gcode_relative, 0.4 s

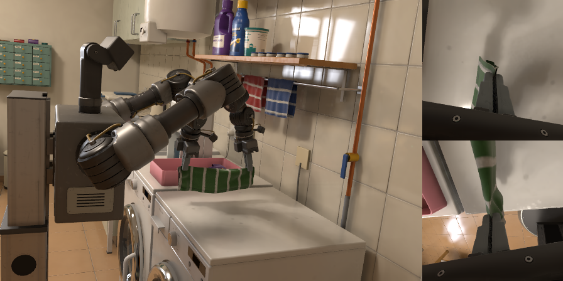R 402 154 1002, 3 34 -94, 2 -94 -34, 2. L 669 164 992, 25 0 -97, 2 -100 0, 3. Base. Camera -50 -1242 1375, 36 92 -18, 93 -35 8

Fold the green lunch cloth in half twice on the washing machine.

T1 G91 G1 X0.0 Y0.0 Z0.0 A0.0 B0.0 C0.0 S0.3
T2 G91 G1 X0.0 Y0.0 Z0.0 A0.0 B0.0 C0.0 S0.0
